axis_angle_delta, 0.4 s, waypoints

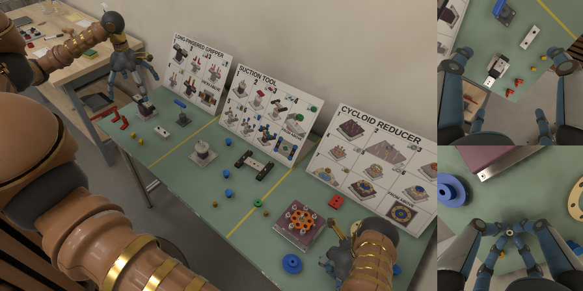R 594 -598 26, -1 0 -100, 49 -87 0, 26, tips 0 -22 177, 23 0 177, 0 23 177, -23 0 177. L 449 445 214, 0 0 -100, 0 -100 0, 195, tips 0 110 179, 110 0 179, 0 -110 179, -110 0 179. Base. Camera 184 -621 900, 37 57 -73, 81 -59 -6

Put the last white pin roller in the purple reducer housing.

right position: 0.0 0.1 -0.5; rotation: -0.58 -0.81 0.10 0.2; gripper: 2.7; thumb: 0.0 0.0 0.2; index: 0.0 0.0 0.2; middle: 0.0 0.0 0.2; ring: 0.0 0.0 0.2
left position: 0.0 0.0 0.0; rotation: -0.98 -0.13 0.18 0.1
base: 0.0 0.0 0.0
